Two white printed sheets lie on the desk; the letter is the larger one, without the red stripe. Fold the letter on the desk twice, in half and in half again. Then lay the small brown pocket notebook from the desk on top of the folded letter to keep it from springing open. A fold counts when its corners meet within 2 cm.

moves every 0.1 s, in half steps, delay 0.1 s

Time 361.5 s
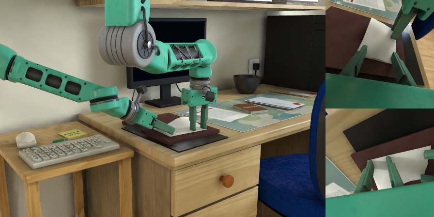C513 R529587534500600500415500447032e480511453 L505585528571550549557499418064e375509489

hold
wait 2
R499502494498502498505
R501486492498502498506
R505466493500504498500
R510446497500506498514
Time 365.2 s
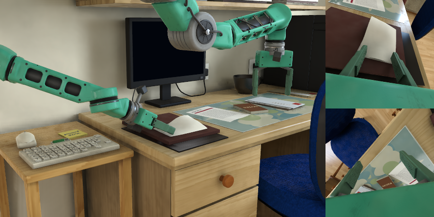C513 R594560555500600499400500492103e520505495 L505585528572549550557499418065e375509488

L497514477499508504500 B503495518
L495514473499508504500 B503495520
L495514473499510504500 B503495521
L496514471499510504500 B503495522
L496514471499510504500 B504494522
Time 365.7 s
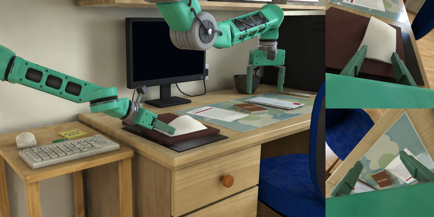C513 R591560567500600499401500485103e521505501 L505585528572549550557499418065e376509485

L496514469499510504500 B504494523
L496514469499510504500 B504494524
L496514469500510502500 B504494524
L496514469500510502500 B504494524
L496514471499510504500 B503494524
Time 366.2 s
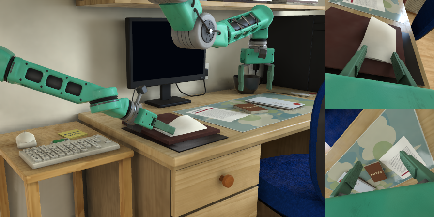C513 R586560582500600499403500476103e522505510 L505585528572549550557499418065e377509481

L496514471499510504500 B503494523
L496514471499508504500 B503494522
L495514473499508504500 B504495521
L495514475499508504500 B503495520
L495514477499508504500 B503496518
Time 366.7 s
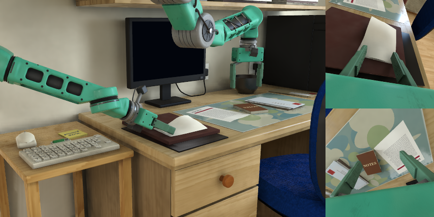C513 R580560596501600499405500469103e523505519 L505585528572549550558499418065e378508478

L497514479499506504500 B502496517
L494514481499506504500 B502496514
L494514485499506504500 B502497512
L496514487 B502498510
L493514491499502504500 B501498508
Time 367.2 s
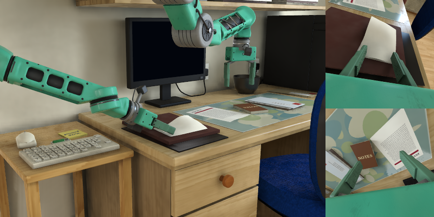C513 R576560604501600499407500463103e523505525 L505585528572549550557499418065e378508475

L493514495 B501498505
L492514497
L494514499499500504500
hold
hold
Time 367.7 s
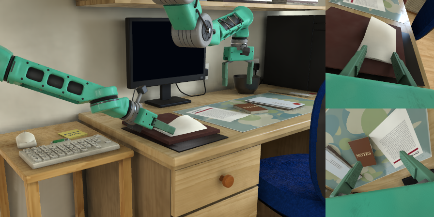C513 R575560606501600499407500462103e523505527 L505585528572549550557499418065e379508474

hold
R509504505 L500500500500500500500
R519508511
R530514516
R538518519500502500500
R540526521
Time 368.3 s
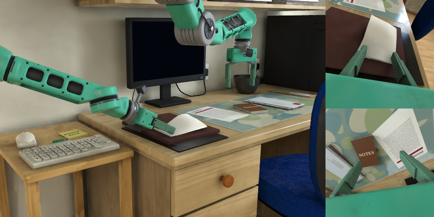C513 R579562609500600499407500462103e525504529 L505584528572549550557499418065e379508474

R538530521
R534534519502502498500
R528536516502502498497
R523540513
R521544513
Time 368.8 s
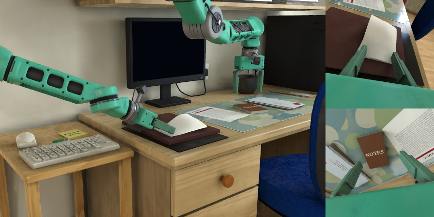C513 R588570614501600499407500464103e531500536 L505584528572549550557499418065e379508474

R517544510500500500506
R513542508
R508534503
R504530501
R502516500
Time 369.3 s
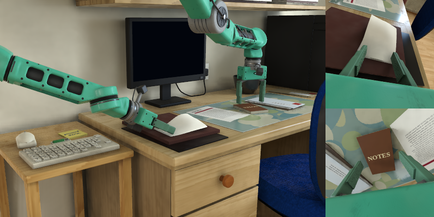C513 R592581615500600499407500464099e536496541 L505584528572549550557499418065e379508474

hold
hold
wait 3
R500500502
hold
hold
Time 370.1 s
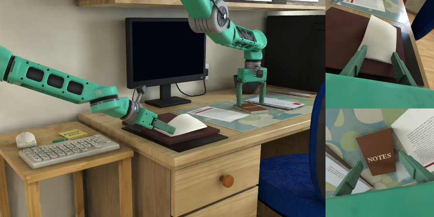C513 R592582616501600499407500464099e536495542 L505584528572549550557499418065e379508474

hold
R502504500500500500493
R502508500
R500514498
R498518498
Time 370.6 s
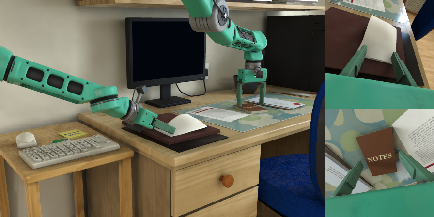C513 R592583616501600499407500464099e537495542 L505584528572549550557499418065e379508474

R499522496
R500518498
R502514500
R500512500
hold
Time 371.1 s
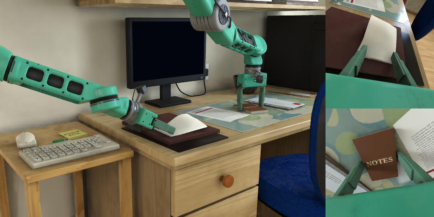C513 R592587615501600499407500464092e538494543 L505584528572549550557499418065e379508474

hold
hold
R500500500500498500481
hold
hold
hold
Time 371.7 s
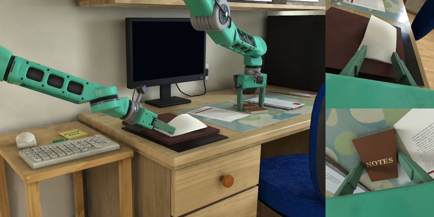C513 R592588615501600499407500463092e538494543 L505584528572549550557499418065e379508474

hold
hold
hold
hold
hold
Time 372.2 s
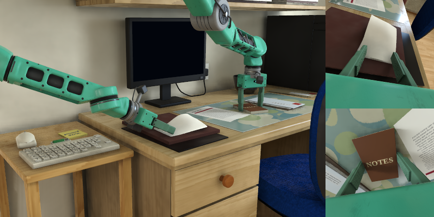C513 R592588615501600499407500463084e538494543 L505584528572549550557499418065e379508474

hold
R500488500
R500474500
R498460498500496500500
R493454491500492500500
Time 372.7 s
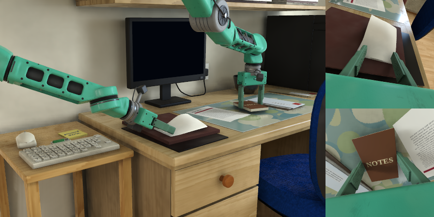C513 R592585615501600499407500463084e537495542 L505584528572549550557499418065e379508474

R480448481500486500500
R469450472500482500500
R464458465500478500500
R464470463498476502500
R462478463498472502500
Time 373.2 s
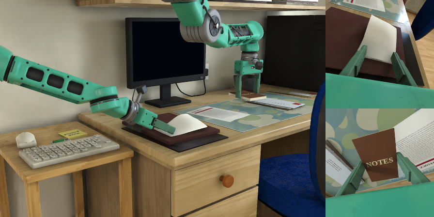C513 R586572609501600500414501449084e530502533 L505584528572549550557499418065e379508474

R461482463498468502500
R459486460500468500500
R459486458500468500500
R457486456500468500500
R455488456498468500500
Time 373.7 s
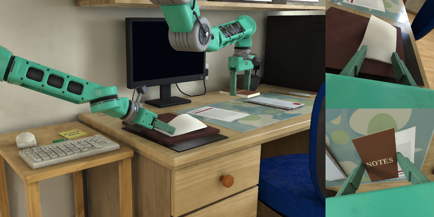C513 R575568599501600500431501428084e521508522 L505584528572549550557499418065e379508474

R454490454498466502500
R454492452498466502500
R456494452500468500500
R454496452500468500500
R454498452498468502500
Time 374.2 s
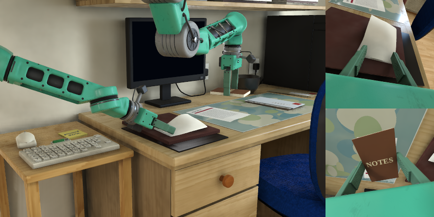C513 R563566586502600500455501411084e511511509 L505584528572549550557499418065e379508474

R456496454498468502500
R456498454500468500500
R458500454500468500500
R460500452500468500500
R460500452500468500500
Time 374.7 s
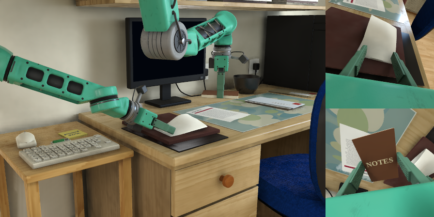C513 R552565574501600500483501402084e502511495 L505584528572549550557499418065e379508474

R458504450500468502500
R460506450498468502500
R462504453498468500500
R460504452500468500500
R458506452500468500500
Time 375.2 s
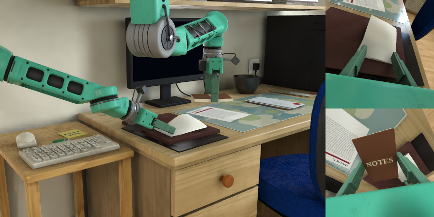C513 R541566561501600500512500401084e493509482 L505584528572549550557499418065e379508474

R458508454500468500500
R459508458500468500500
R459508458500468500500
R457510460500470502500
R455512462500474502500
